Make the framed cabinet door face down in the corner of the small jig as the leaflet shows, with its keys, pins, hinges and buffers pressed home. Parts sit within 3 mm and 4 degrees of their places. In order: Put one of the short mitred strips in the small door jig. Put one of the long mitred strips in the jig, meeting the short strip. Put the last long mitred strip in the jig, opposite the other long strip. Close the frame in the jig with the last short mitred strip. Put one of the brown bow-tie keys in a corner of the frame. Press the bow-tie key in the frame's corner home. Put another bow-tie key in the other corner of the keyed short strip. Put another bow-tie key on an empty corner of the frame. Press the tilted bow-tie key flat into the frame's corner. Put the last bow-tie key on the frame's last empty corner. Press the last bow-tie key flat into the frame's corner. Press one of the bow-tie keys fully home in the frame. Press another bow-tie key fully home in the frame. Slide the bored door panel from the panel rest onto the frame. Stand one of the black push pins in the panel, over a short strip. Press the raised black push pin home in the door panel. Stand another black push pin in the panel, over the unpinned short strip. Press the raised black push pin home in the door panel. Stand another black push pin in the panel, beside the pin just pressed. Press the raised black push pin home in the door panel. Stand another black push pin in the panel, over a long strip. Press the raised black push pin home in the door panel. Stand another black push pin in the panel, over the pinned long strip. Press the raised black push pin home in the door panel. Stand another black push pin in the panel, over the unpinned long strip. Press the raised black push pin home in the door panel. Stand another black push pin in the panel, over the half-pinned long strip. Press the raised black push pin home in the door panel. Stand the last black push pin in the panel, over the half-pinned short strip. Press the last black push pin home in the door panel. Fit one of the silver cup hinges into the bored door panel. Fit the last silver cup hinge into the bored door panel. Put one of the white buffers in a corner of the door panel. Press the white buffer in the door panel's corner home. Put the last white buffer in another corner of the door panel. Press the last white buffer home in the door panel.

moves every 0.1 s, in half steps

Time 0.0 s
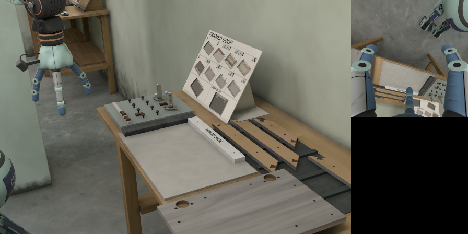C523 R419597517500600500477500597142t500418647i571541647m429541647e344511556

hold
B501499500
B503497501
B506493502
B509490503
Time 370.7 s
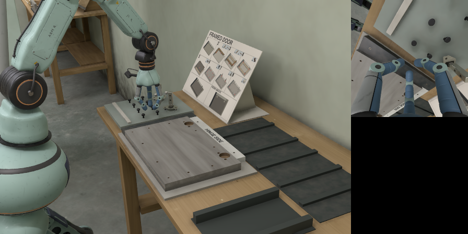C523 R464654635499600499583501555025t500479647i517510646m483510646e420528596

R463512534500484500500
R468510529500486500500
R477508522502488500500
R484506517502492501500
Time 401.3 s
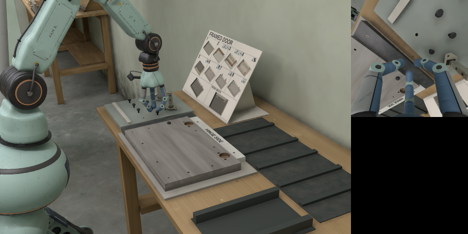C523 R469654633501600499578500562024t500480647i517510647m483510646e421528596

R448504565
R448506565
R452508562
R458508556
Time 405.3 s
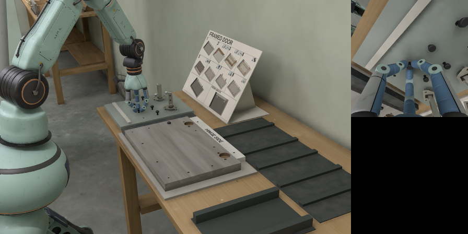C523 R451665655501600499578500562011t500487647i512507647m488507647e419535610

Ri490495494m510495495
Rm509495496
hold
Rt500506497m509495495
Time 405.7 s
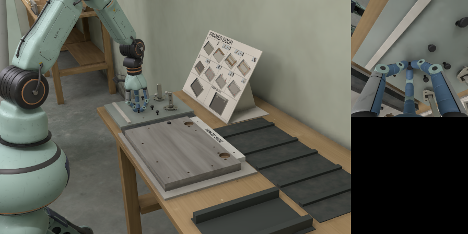C523 R451665655501600499578500562009t500488646i511506646m488507646e419535610

hold
hold
R500492500
R500484500
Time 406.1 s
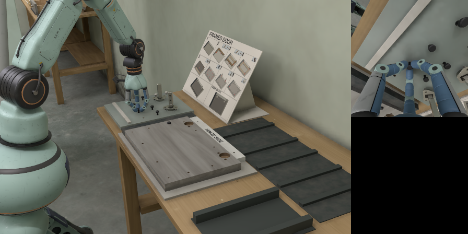C523 R451665655501600499578500562009t500488646i511506646m489507646e419534610

R500482500
R500486500
R502492501
hold
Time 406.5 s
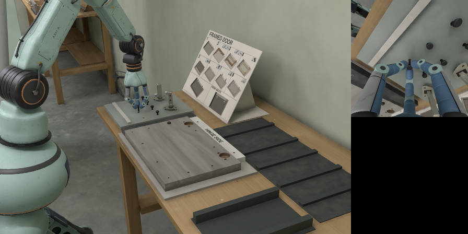C523 R452661655501600499578500563009t500488646i511506646m489507646e418533609

R500500500
hold
R500496500
R500482500
R498468500
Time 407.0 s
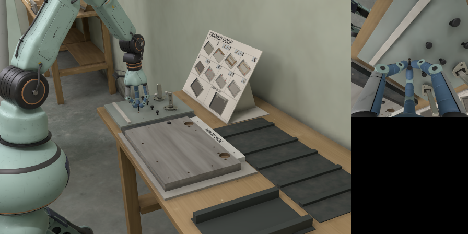C523 R452659655501600499578500562009t500488646i511506646m489507646e418532608

R500466498
R503472495
R509480485
R515488476
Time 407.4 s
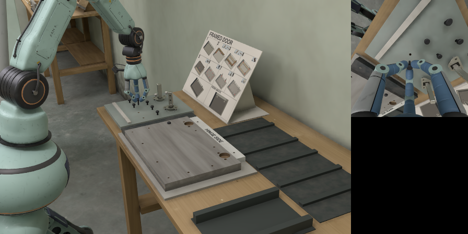C523 R452653654501600500578500562009t500488646i511506646m489507646e415529605

R520490466
R524492457
R529494449
R533494442
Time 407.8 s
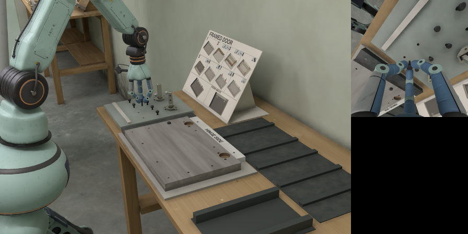C523 R458651645500600500578500562009t500488646i511506646m489507646e416527600

R537494435
R538492429
R539492424
R543494423
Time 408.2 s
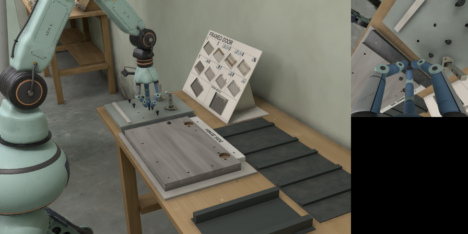C523 R466650630500600500578500562009t500488646i511506646m489507646e418525592

R543496423
R543498423
R541500424
R539498426
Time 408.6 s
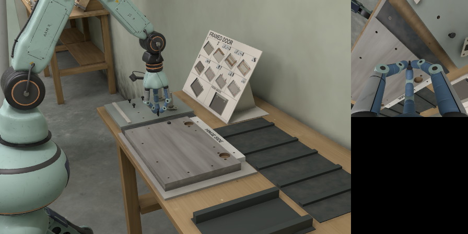C523 R475649613500600500578500562009t500488646i511506646m489507646e420524586

R540498428
R540500430
R537502435
R536502437
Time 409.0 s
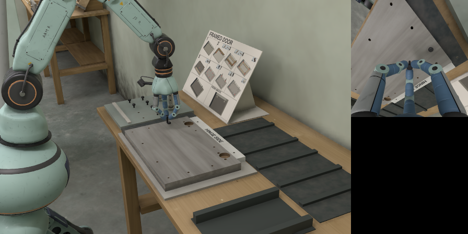C523 R483649599500600500578500563009t500488646i511506646m489507646e424525581

R535502433
R538500431
R540498430
R542500428
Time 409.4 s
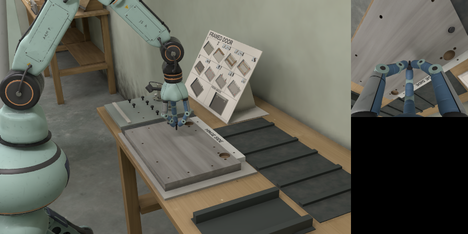C523 R492649582500600500578500563009t500488646i511506646m489507646e428527576

R541502424
R544502423
R544502423
R543500423
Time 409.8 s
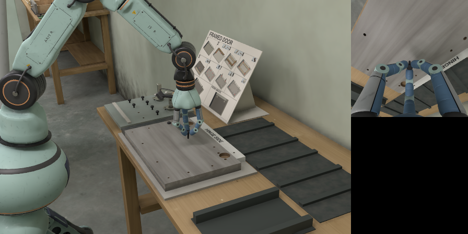C523 R502650565500600500578500563009t500488646i511506646m489507646e435531569

R542500428
R541504432
R537504435
R534504438
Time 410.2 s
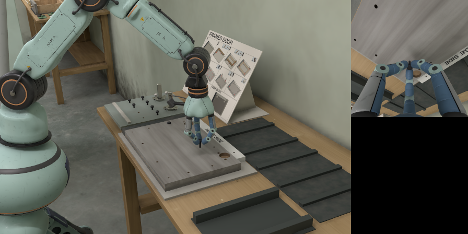C523 R511650550500600500578500563009t500488646i511506646m489506646e441537562

R529506443
R527506450
R521504462
R515506469
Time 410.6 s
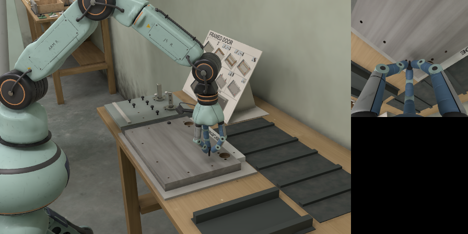C523 R516651539500600500578500562009t500488646i511506646m489506646e445542557

R508506482
R504506491
R501514498
R500522500
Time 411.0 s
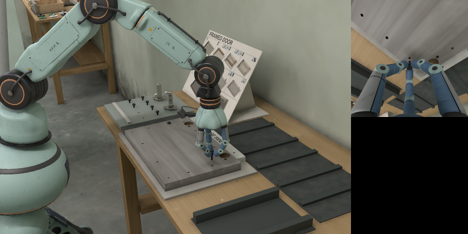C523 R518653537500600500578500562009t500488646i511506646m489506646e447544556

R500516500
hold
Rm509494494
hold
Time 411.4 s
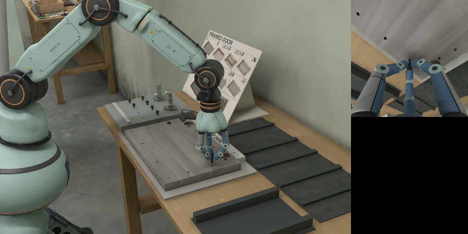C523 R518655536501600499578500562009t500488646i511506646m489506646e447544556

hold
hold
hold
Rm510496495
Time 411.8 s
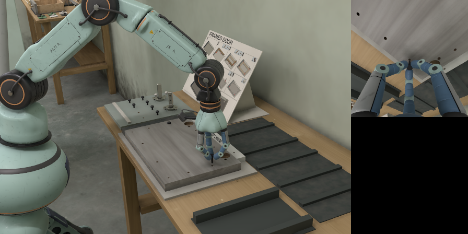C523 R518655537501600499578500562009t500488646i511506646m488506646e447544556

hold
hold
R500502500
R498506500
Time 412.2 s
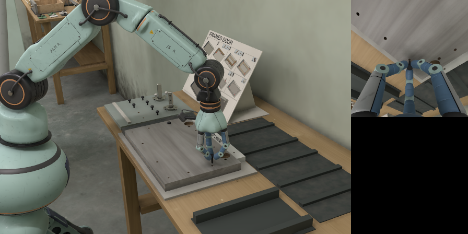C523 R518655537501600499578500562009t500488646i511506646m489506646e447544556

R498508500
R500506500
R500504500
hold
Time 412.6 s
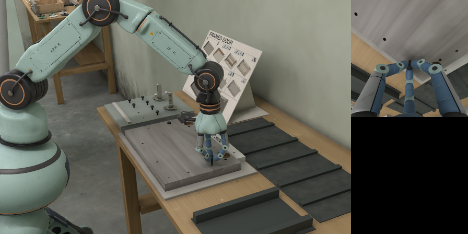C523 R517657537500600499578500562009t500488646i511506646m489506646e448545556

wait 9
R500502500
R500504500
R500506500
hold
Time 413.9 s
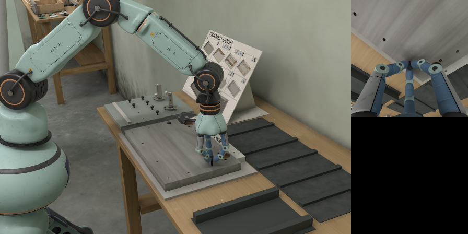C523 R517657537501600499578500562009t500488646i511506646m489506646e448545555

R500504500
R500504500m509495496
R500506500
R500506500
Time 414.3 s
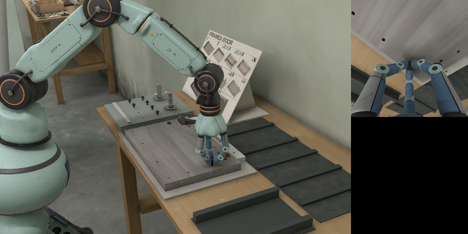C523 R518658537501600499578500562009t500488646i511506646m488506646e448546555

R500506500
R500504500
R498504500
R498506500
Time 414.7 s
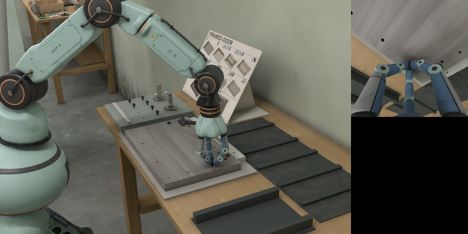C523 R517659537501600499578500562006t500489645i509505645m490506646e449546555

R500506500
R500500500
hold
hold
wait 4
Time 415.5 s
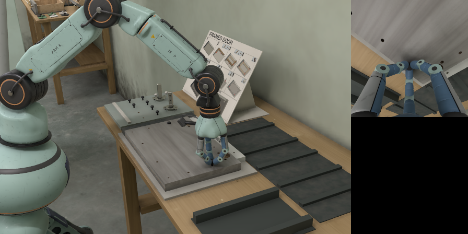C523 R517659537501600499578500562006t500489646i510505645m490506646e449546555

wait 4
Rt500504499i493497497
Rt500502499i497498498m504498498
Rt500500499i500500499m499500500
Rt500498500i502501500m498501500
Rt500496500i503502500m496502500
Rt500496500i503502500m497502500
hold
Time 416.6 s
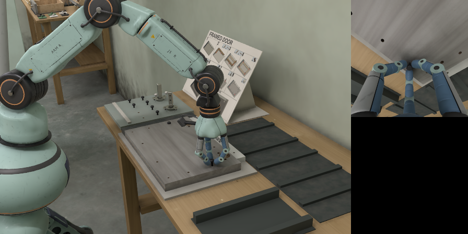C523 R517659537501600499578500562015t500485645i513507645m486508646e449546555

Rt500497501i503502501m498501501
Rm498501501
R500498500t500498501i502502501
R500496500t500498500m499501500
R500494500i501501500
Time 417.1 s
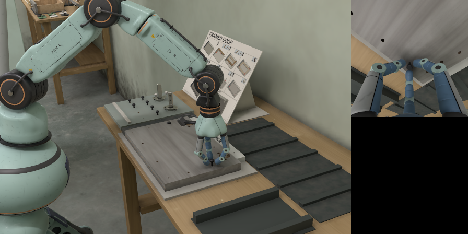C523 R517659537501600499578500562020t500482646i515509646m484509647e448546555

R500492500t500499500
R500488500
R500488500
R500490500
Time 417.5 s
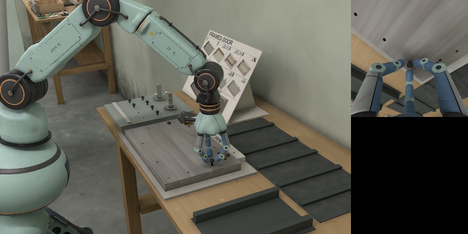C523 R517657537501600499578500562022t500481646i516509646m484509646e448545556

R500492500
R500492500
R502494500
hold
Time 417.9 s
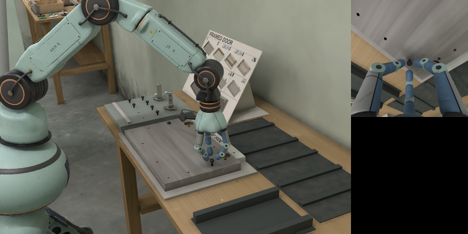C523 R518655537501600499578500562022t500481646i516509646m484509646e447544556

hold
Rm501500500
Rt500504500i497498500m504498500
hold
Rt500504500i497498500m504498500
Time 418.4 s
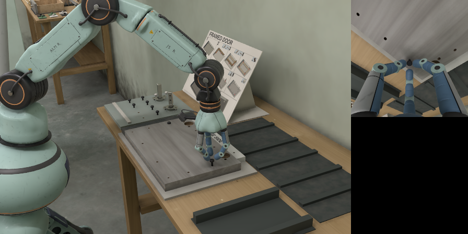C523 R518655537501600499578500562015t500484646i514508646m487508647e447544556

Rt500504500i496498500m504498500
Rt500504500i496498500m504498500
Rt500504500i496498500m504497500
Rt500504500i496498500m504497500
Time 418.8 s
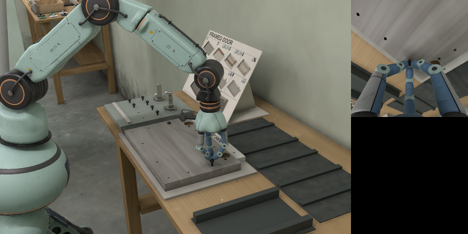C523 R518655537501600499578500562006t500489646i510506646m491505647e447544556

Rt500504500i496498500m505497500
Rt500504500i496497500m505497500
Rt500504500i496497500
Rt500502499i497498499m504498498
Rt500506497i492496496m509495495
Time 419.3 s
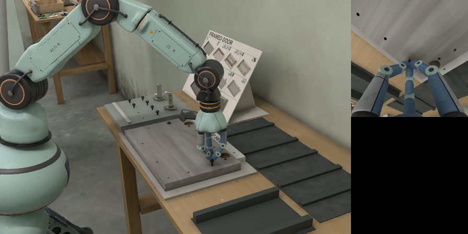C523 R518655537501600499578500562000t500493647i506504647m494503648e447544556

Rt500510495i488493493m513493492
hold
Rt500509496i489494493
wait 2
R500502500
hold
R500504500
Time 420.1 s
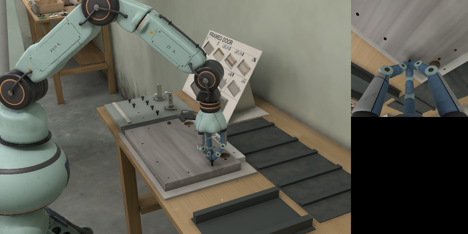C523 R518655537501600499578500562000t500493647i506504647m494503648e447545556

R500506500
R500508500
R500510500
R500512500
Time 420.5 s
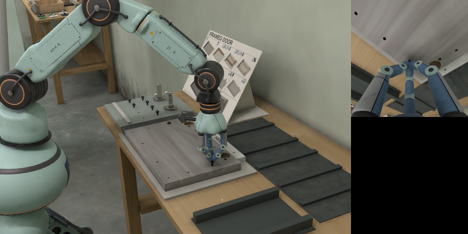C523 R518656537501600499578500562000t500493647i506504647m495503647e448545556

R500514500
R498512500
R498512500
R498514500
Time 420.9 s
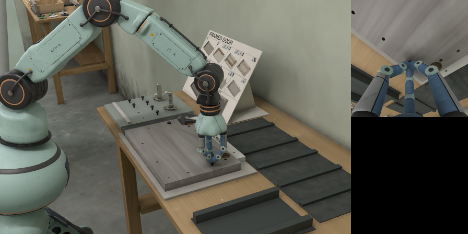C523 R518658537501600499578500562000t500493647i506504647m495503647e448546555

R500500500500500500500m512493493
Rt500507497i491495495m510494495
Rm510494494
Rt500508496i490494494m512493493
Rt500506496i492495495m510494494
hold
R498500500500500502500t500507497i491495495
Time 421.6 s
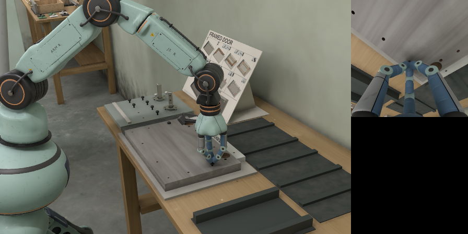C523 R518658537501600499578500562000t500493647i506504647m494503648e448545555

R498504500t500508496i490494494m511493493
R500510500t500507497i491495495m510494494
R500516500t500508496i490494494m511494493
R498518500t500509495i489494493m512493493
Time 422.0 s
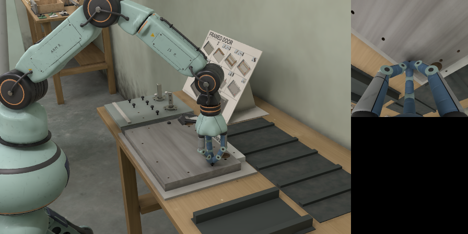C523 R518658536501600499578500562000t500493647i507503647m495503647e448546555

R498518500t500507497i491495495m510494495
R498520500i491496495m509495495
hold
R498518500
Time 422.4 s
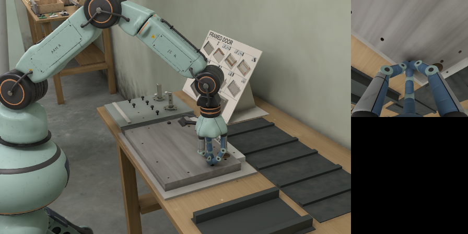C523 R518659537501600499578500562000t500492647i507503647m495503647e449546555

R498516500
R498518500
R498518500
R498520500
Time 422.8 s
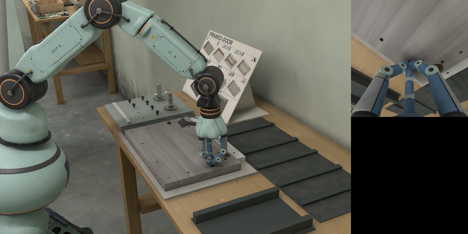C523 R518660537501600499578500563000t500492647i507503647m495503647e449547555

hold
R498520499
hold
hold
R498522500
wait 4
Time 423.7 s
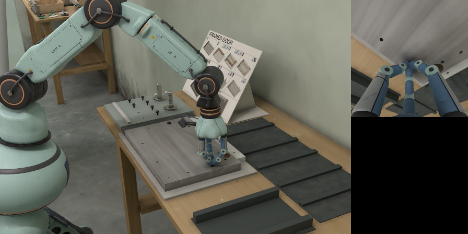C523 R518660537501600499578499563000t500492647i507503647m495502646e449547555

R500494500t500507496i492496496m509496496
R496486501t500501498i498500498m502499498
R493482506t500492499i506504499m493504499
R487480516t500487500i511506500m488507500
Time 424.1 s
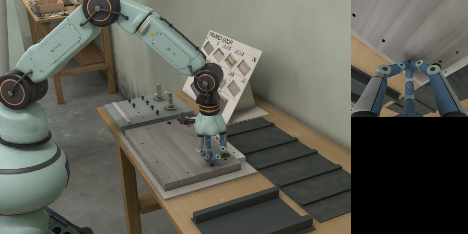C523 R517658537500600500578500562002t500491646i508504646m493504646e448545556

R478478534m489506500
R466482552
R456488565i503502500m497502500
R454492569
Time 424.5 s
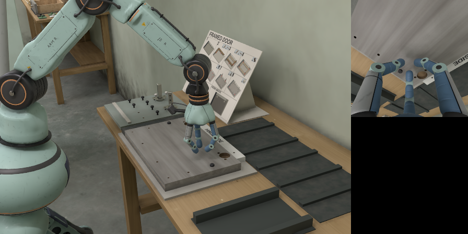C523 R509654549501600499578500562024t500480647i517510647m483510646e442538561

R457496568
R461500566
R464500563
R468500560
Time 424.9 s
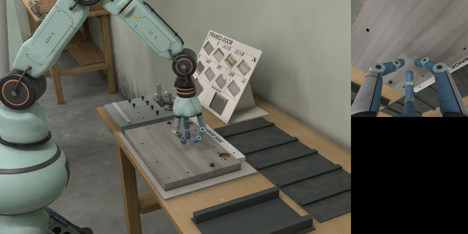C523 R501653562501600499578500562025t500480647i518510647m482510647e436533568

R467500558
R465502556
R467502558
R467502558
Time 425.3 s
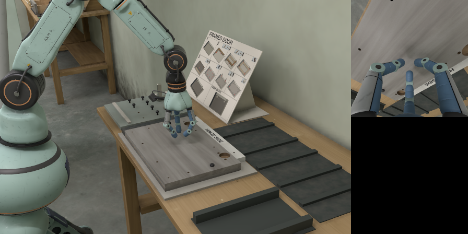C523 R493654576500600499578500563025t500480647i518510647m482510647e432530573

R467500558
R467500558
R468500560
R469498564
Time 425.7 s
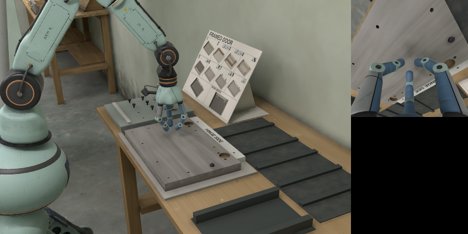C523 R487653588501600499578500562025t500480647i518510647m482510647e428527578

R470500561
R470500559
R469500557
R467500558
